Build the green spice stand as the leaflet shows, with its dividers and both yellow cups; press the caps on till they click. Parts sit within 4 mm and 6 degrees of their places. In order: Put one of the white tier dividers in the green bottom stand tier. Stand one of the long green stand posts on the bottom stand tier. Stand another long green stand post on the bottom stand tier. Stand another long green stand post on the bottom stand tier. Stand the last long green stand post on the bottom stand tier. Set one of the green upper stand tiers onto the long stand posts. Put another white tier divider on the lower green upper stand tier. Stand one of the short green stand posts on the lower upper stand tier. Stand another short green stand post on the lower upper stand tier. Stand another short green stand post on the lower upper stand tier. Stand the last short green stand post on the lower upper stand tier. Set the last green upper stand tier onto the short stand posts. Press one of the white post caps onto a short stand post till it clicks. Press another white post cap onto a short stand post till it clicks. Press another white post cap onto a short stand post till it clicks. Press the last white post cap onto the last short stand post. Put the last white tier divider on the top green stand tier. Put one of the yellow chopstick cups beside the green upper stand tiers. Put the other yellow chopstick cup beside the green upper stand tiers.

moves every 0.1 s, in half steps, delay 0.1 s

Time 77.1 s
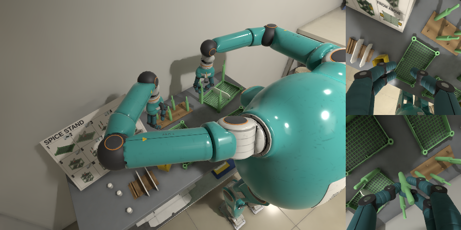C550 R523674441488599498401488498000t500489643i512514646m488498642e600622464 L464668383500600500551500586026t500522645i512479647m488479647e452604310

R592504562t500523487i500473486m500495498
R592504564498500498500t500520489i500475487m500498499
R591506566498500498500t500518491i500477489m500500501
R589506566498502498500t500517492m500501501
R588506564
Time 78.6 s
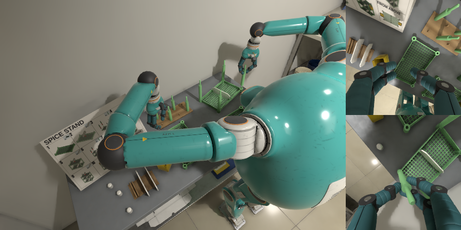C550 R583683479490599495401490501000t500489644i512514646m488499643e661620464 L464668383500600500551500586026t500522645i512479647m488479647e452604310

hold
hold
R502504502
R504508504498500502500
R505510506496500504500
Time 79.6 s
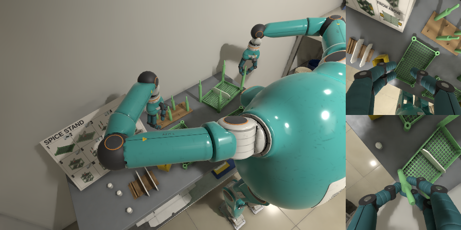C550 R584686480487599493401487501000t500489644i512514646m488499643e662622463 L464668383500600500551500586026t500522645i512479647m488479647e452604310

R500512500
R500512500
R500512500498500500500
R500510500
R500510500
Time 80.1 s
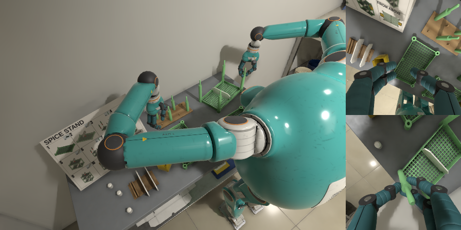C550 R584689480487599492401487501001t500489644i512514646m488499644e662623463 L464668383500600500551500586026t500522645i512479647m488479647e452604310

R500512498
R500510498i500473485m500505503
hold
R502504500500500500500t500519489i500471483m500504502
Rt500522487i500469481m500501501
Rt500524485i500467479m500499500
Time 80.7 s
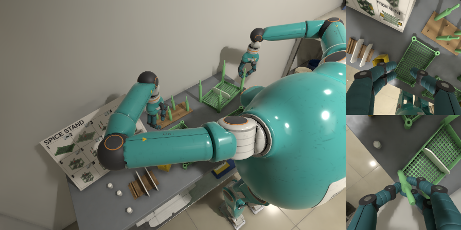C550 R584691480487599493401487501000t500490643i512514646m488499644e662624463 L464668383500600500551500586026t500522645i512479647m488479647e452604310

Rt500513494i500482492
R500500500t500499500i500500501m500499500
Rt500498500i500501500m500502500
R500500500t500497500i500502500m500504500
Rt500499500i500500499m500502500
Rt500499500i500500499m500504501
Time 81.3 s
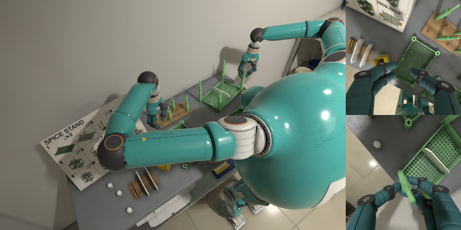C550 R584690480487599493401487501004t500487644i512517647m488499643e662624463 L464668383500600500551500586026t500522645i512479647m488479647e452604310

Rt500493501i500506500m500520503
Ri500507499m500525503
Rt500494501i500506499m500527503
Rt500496501m500521502
Ri500499500m500506501
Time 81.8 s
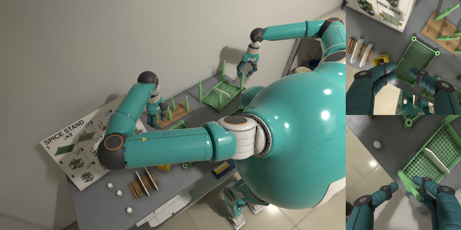C550 R584690480487599493401487501028t500480645i512525646m488524646e662624463 L464668383500600500551500586026t500522645i512479647m488479647e452604310

Ri500496500m500496500
Ri500495501m500492500
hold
hold
Ri500499500
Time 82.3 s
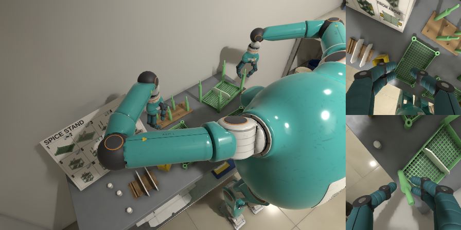C550 R584690480487599493401487501026t500478645i512521647m488522646e662624463 L464668383500600500551500586026t500522645i512479647m488479647e452604310

Rm500499500
hold
hold
hold
hold
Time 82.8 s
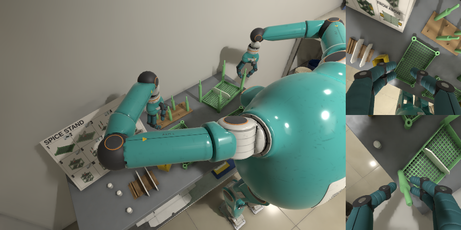C550 R584690480487599493401487501026t500478645i512521647m488521646e662624463 L464668383500600500551500586026t500522645i512479647m488479647e452604310

hold
hold
R500484500
R500466500
R500442500
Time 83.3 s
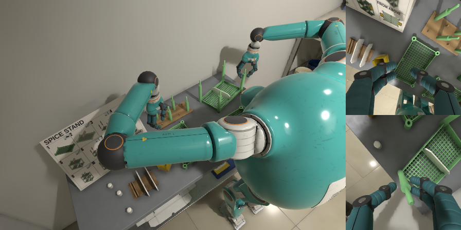C550 R584688480487599493401487501026t500478645i512521647m488521646e662622463 L464668383500600500551500586026t500522645i512479647m488479647e452604310

R499426494500502500500t500496500i500504500m500504500
R491438465498512498500t500487500i500513500m500513500e500466500
R480466434496524498500t500480500i500520500m500520500
R472496416494532499500t500475500i500525500m500525500
R469520408494536499500t500473500i500527500m500527500
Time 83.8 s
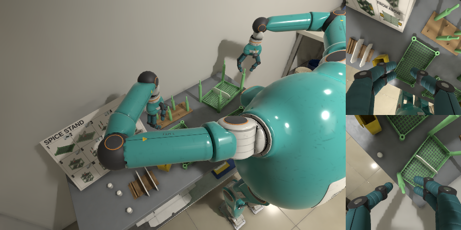C550 R581675472487599493401488511047t500467646i512531647m488531647e662616463 L464668383500600500551500586026t500522645i512479647m488479647e452604310

R467536407494538497500t500474500i500527500m500526500
R467540409492538497500t500475499i500526499m500526499
R465542409492538499500t500483499m500518499
R466544411494538499500i500509499
R468544411494538497500
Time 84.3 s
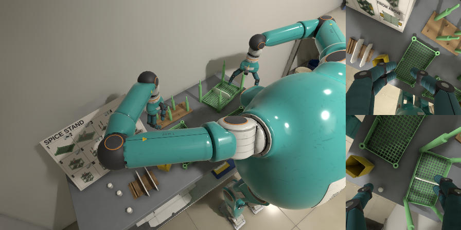C550 R572684447486599492411491545126t500428646i512571647m488571647e653623466 L464668383500600500551500586026t500522645i512479647m488479647e452604310

R468542413494538497500
R468542413492538499500
R468542415492536499500
R470540416494536497500
R473538422494534497500e430552484
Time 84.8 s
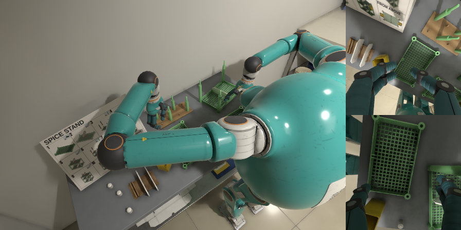C550 R562697421486599491434497575126t500425645i512574647m488574646e630642466 L464668383500600500551500586026t500522645i512479647m488479647e452604310

R481530446496524498500
R489524469498514500500
R497514486
hold
R500500500
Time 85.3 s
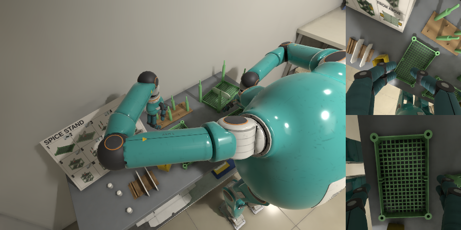C550 R558703410485599491447500585126t500425645i512574647m488574646e623648464 L464668383500600500551500586026t500522645i512479647m488479647e452604310

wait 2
Rt500495498i500505498m500505498
Rt500486492i500514493m500514493
Rt500478485i500523486m500523486
Rt500478483i500523484m500523485
Rt500485487i500516488m500516488
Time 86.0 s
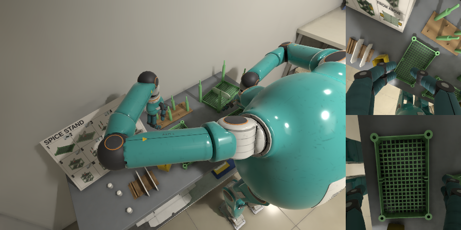C550 R558703410485599491447500585126t500409635i512590638m488590638e623648464 L464668383500600500551500586026t500522645i512479647m488479647e452604310

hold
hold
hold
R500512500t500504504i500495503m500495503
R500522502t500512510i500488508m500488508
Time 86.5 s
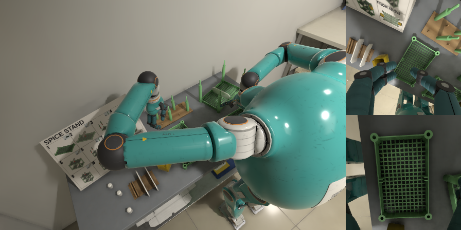C550 R558704410485599491447499585126t500398626i512601629m488601629e623649463 L464668383500600500551500586026t500522645i512479647m488479647e452604310

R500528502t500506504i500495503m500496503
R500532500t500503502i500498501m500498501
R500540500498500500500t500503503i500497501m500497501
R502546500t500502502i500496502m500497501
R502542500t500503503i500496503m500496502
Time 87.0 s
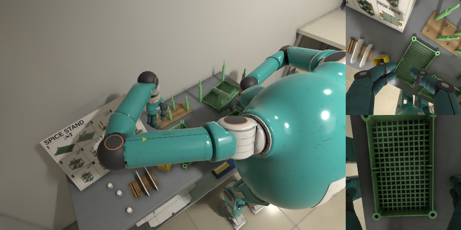C550 R558712410485598491447500585126t500406632i512593634m488594634e625653462 L464668383500600500551500586026t500522645i512479647m488479647e452604310

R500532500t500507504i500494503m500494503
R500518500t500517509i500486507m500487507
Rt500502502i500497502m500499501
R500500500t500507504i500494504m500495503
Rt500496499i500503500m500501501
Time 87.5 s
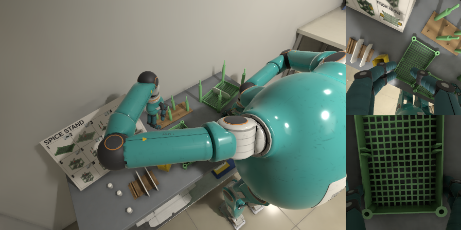C550 R558719411485598490447500585126t500418640i512582640m488583640e626657460 L464668383500600500551500586026t500522645i512479647m488479647e452604310

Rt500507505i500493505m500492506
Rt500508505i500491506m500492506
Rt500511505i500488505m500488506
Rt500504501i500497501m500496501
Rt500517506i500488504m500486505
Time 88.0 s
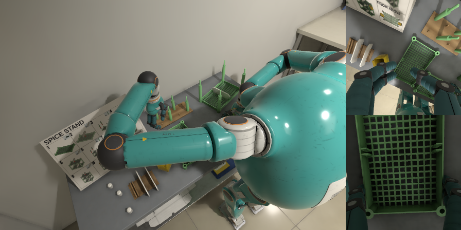C550 R558719411485598491447500585126t500420642i512579644m488580643e626657460 L464668383500600500551500586026t500522645i512479647m488479647e452604310

Rt500531509i500478507m500477507
Rt500535509i500473508m500473508
Rt500535508i500472508m500472508
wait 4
R498488500
R496468498
R489440495
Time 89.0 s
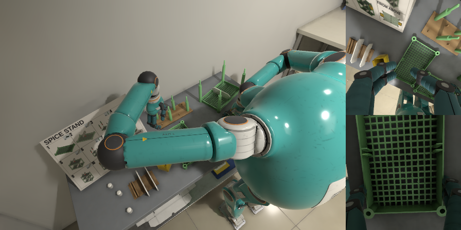C550 R558717410486598490447501585126t500422643i512578644m488579643e625655461 L464668383500600500551500586026t500522645i512479647m488479647e452604310

R483418492500498500500e465456515
R475406492e455444516
R472402497500496500500
R472400503
R473400513498496500500
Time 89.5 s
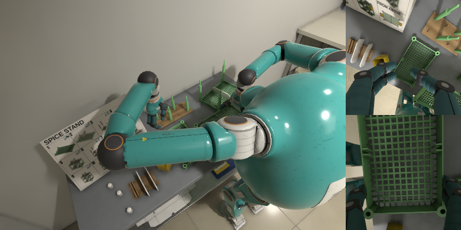C550 R552693409485598490445500584126t500422643i512578644m488579643e615641465 L464668383500600500551500586026t500522645i512479647m488479647e452604310

R479402528498494500500
R484410546500492500500
R492424565500492500500
R500436582500492500500
R507454594500492500500
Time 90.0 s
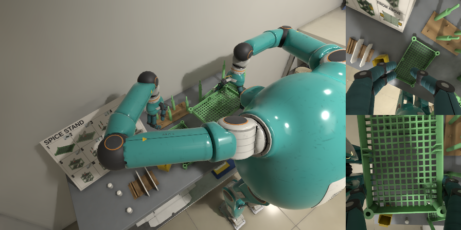C550 R548669421486598489440501580126t500422643i512578644m488579643e618626468 L464668383500600500551500586026t500522645i512479647m488479647e452604310

R510470602500492500500
R510486604500492500500
R508496606502492500500
R504504606502492500500
R498512603500494500500
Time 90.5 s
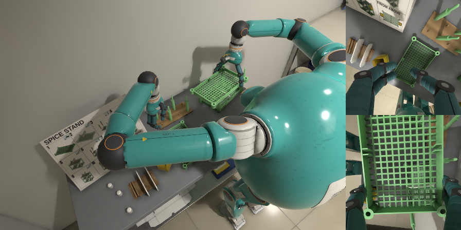C550 R551663449487598487434501575126t500422643i512578644m488579643e630623469 L464668383500600500551500586026t500522645i512479647m488479647e452604310

R484526590500494502500
R475538573502494502500
R480538542502496500500
R489532515502498500500
R496518502
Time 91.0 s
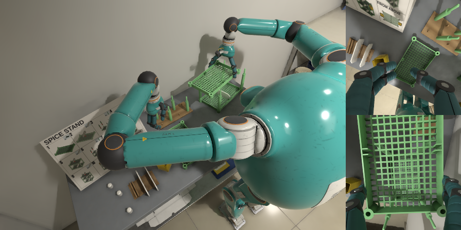C550 R547670468488598486430502572126t500422643i512578644m488579643e627626469 L464668383500600500551500586026t500522645i512479647m488479647e452604310

hold
hold
hold
R502488504
R511476511
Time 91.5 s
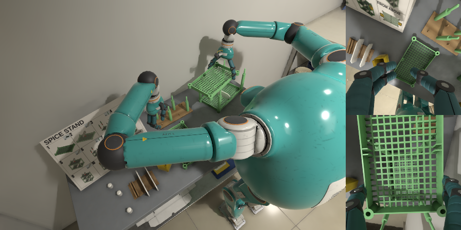C550 R547672468488598487430501571126t500422643i512578644m488579643e627627469 L464668383500600500551500586026t500522645i512479647m488479647e452604310

R533470529498500502500
R551474547496500502500
R558494559496500502500
R554514561
R534524543498500500500
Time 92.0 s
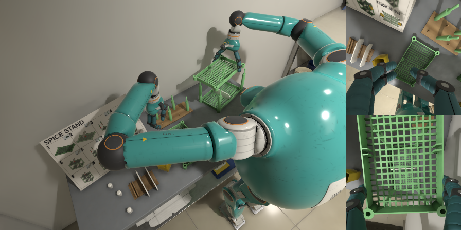C550 R558667479486598485430501571126t500422643i512578644m488579643e638625469 L464668383500600500551500586026t500522645i512479647m488479647e452604310

R514524521 L500500500
R505516506
hold
hold
hold
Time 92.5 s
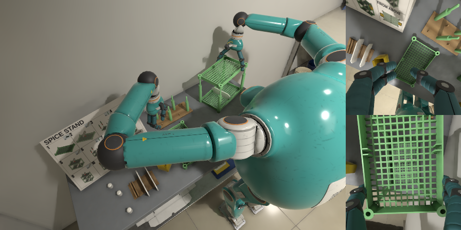C550 R562672483486598484430502571126t500422643i512578644m488579643e639627469 L464668383500600500551500586026t500522645i512479647m488479647e452604310

R500502500
R500506498
R500510498
R500510498500498502500e504498500
R500510500
R500510500
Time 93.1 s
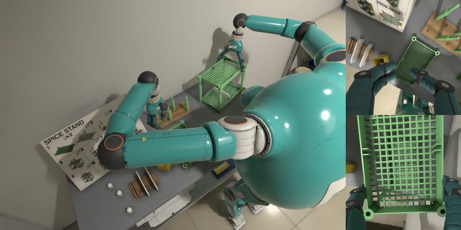C550 R562674483486598485429501571126t500422643i512578644m488579643e640627469 L464668383500600500551500586026t500522645i512479647m488479647e452604310

R500512500
R500512500
R500512500
R500510498
R500510500
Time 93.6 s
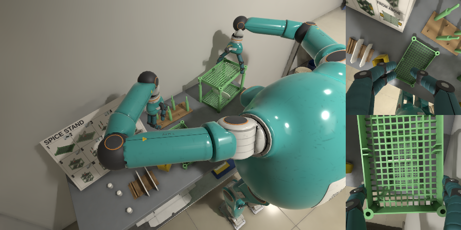C550 R562677483486598485429501571126t500422643i512578644m488579643e640629468 L464668383500600500551500586026t500522645i512479647m488479647e452604310

R500510500
R500510500
R500510500
R500512500
R500512500
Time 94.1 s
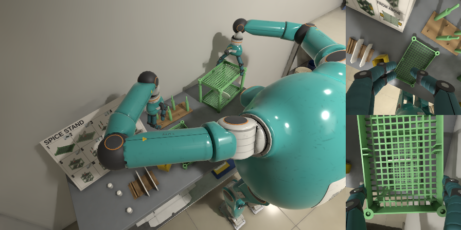C550 R562680483486598485429501571126t500422643i512578644m488579643e640630468 L464668383500600500551500586026t500522645i512479647m488479647e452604310

R502512500
R502510500
R500510500
R498510500
R500510500
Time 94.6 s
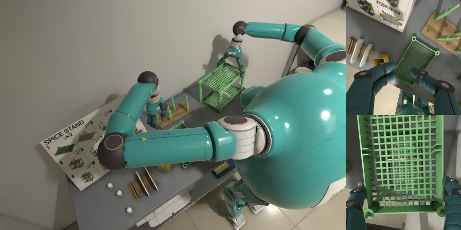C550 R562683483486598485429501571126t500422643i512578644m488579643e640632468 L464668383500600500551500586026t500522645i512479647m488479647e452604310

R500508500
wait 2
Rt500525507i500479506m500479507
R498498500t500508503i500493503m500493503
Rt500499500i500501500m500501500
hold
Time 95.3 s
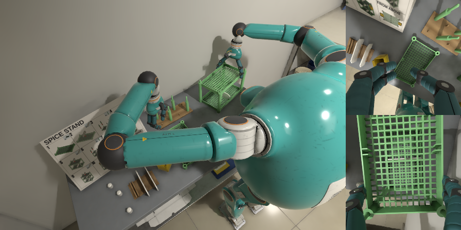C550 R562684483486598484429501571126t500421643i512578644m488579643e640632468 L464668383500600500551500586026t500522645i512479647m488479647e452604310

Rt500500501i500502499m500502499
Rt500499500i500502498m500502498
Rt500492494i500508494m500508494
Rt500490492i500510493m500510492
Rt500494495i500506496m500507495
Rt500499499i500501500m500501500
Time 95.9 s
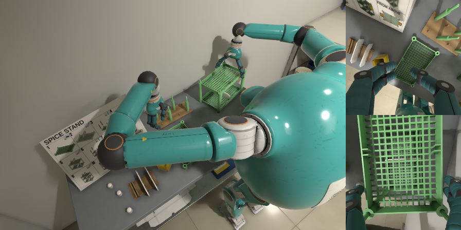C550 R561684483486598485429501571126t500411636i512588638m488588637e640632468 L464668383500600500551500586026t500522645i512479647m488479647e452604310

Rm500497502
hold
Rt500501501
hold
Rm500500501
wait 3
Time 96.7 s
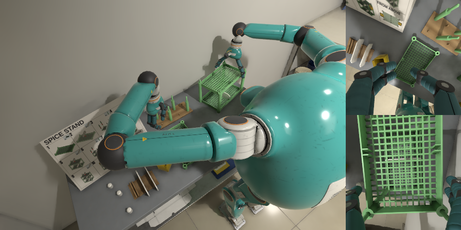C550 R562684483486598485429501571126t500412637i512587639m488587638e640632468 L464668383500600500551500586026t500522645i512479647m488479647e452604310

R500486500 L493502489500502500500t500497501i500503500m500503500
R500470500 L483508471500506500500t500494498i500505498m500506498
R508444501 L473522448502510500500t500498500i500503500m500503500
R520426504502498498500 L463538427502516498500t500493497i500506498m500506498
R539416506504498498500 L458546416500522500500t500486495i500511497m500511496
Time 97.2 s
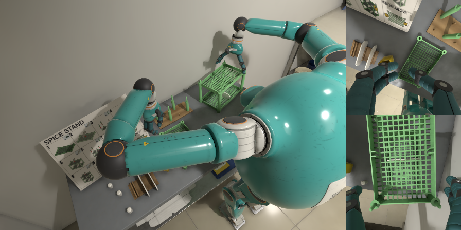C550 R563675484486598485429501571126t500412637i512587639m488587639e640629468 L459671375500600500556500583019t500518645i512482646m488483646e454602303

R553418507504500496500 L456548414500524500500t500501501i500499501m500499500
R561420506505500493500 L458550414500524500500t500506503m500495502
R563422506507500493500 L458550414502526500500
R565420504507500493500e541448488 L456550412502528500500
R562420502507500491500e539446486 L458550412500526500500
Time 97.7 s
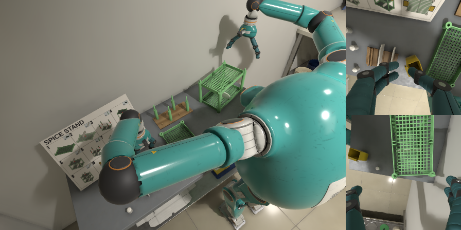C550 R578653485490599491429500570126t500412637i512587639m488587639e650617467 L447685351501600501574499567018t500518645i512483647m488483647e463594287

R560420502507500491500e537438483 L460552417500522500500
R560422502507500491500e536434479 L463552427500518500500
R559422505507500491500e534436475 L473542452500512502500
R555436505507500491500e528444475 L488534475500506502500
R541460506e522464482 L495518490
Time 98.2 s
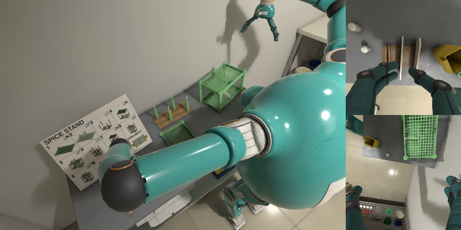C550 R595631485497600498429500570126t500412637i512587639m488587639e660600462 L438698333501600501584499554019t500519646i512482647m488482647e467591283

R527484506504500498500
R513498505502500498500 L500500502
hold
hold
hold
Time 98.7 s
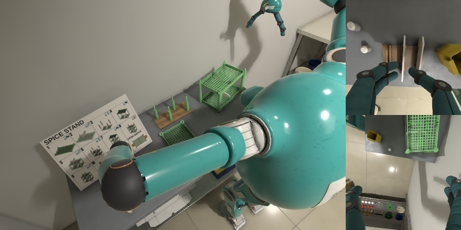C550 R600628486500600500429500570126t500412637i512587639m488587639e664595459 L438700332501600501584499554019t500519646i512482647m488482647e466591284

hold
L500512502
L498526504
L498542504
L498552502500502500500t500496500i500505500m500504500
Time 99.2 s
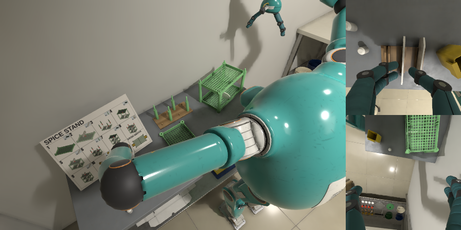C550 R600628486500600500429500570126t500412637i512587639m488587639e664595459 L437705333501600501584499554019t500519646i512482647m488482647e464595285

L498546500t500495500m500505500
L500532500t500495500i500505500m500505500
L500516500t500495500i500505500m500505500
Lt500492497i500506498m500506498
Lt500498500i500502500m500503500
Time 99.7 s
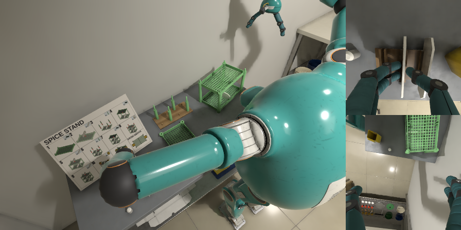C550 R600628486500600500429500570126t500412637i512587639m488587639e664595459 L437713333501600501585499553005t500511645i512489647m488489647e461599288

Lt500493497i500506498m500506498
Lt500484492i500513494m500513494
Lt500474484i500521489m500521489
Lt500474484i500521489m500521489
Li500521489
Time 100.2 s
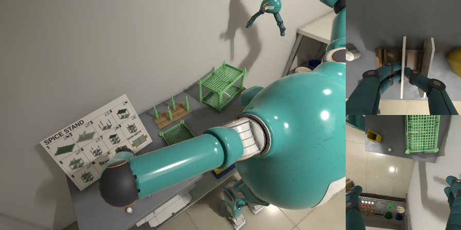C550 R600628486500600500429500570126t500412637i512587639m488587639e664595459 L437713333501600501585499553000t500507643i512492645m488492645e461599288

Lm500521489
Li500522489
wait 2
L500486500
L502468504
L509446515
L517430529498498500500
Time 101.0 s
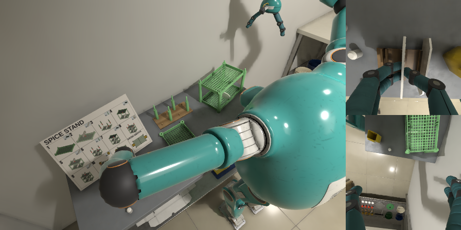C550 R600628486500600500429500570126t500412637i512587639m488587639e664595459 L437709333501600501585499553000t500507643i512492646m488492645e462597287

L531428547498496500500
L544432562498494502500
L553442571
L557448577498496500500
L560454579496496500500
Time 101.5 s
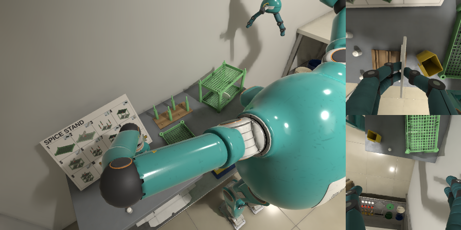C550 R600628486500600500429500570126t500412637i512587639m488587639e664595459 L449690349499600500583501556000t500507643i512492646m488492645e463594287

L560458581498496502500
L562464581498496502500e463532554
L562466581e462534570
L564466582498498502500
L566470582498496500500
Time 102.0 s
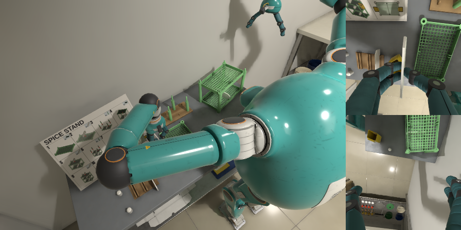C550 R600628486500600500429500570126t500412637i512587639m488587639e664595459 L465678371497600498581504559000t500507643i512492646m488492645e453603304

L566474584500496500500
L564474584500496502500
L564476582
L566478582498498500500
L568480582498496500500e511508619
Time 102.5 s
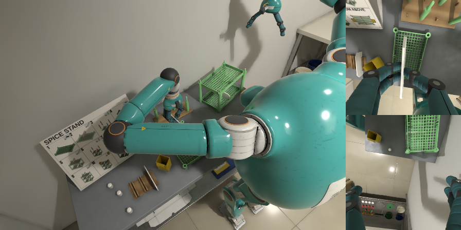C550 R600628486500600500429500570126t500412637i512587639m488587639e664595459 L484671394496600496579506561000t500507643i512492646m488492645e450612334

L568480584500496502500
L566482584500496502500
L568482584
L570486584500498502500
L568488584500498502500
